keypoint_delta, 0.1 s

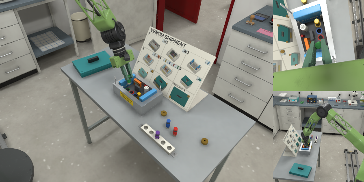R -40 697 831, 30 90 -33, -74 0 -67, 16. Base. Camera 818, -1 68 73, 100 1 0

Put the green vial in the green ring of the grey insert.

R493526504486500489510500511 B500500500
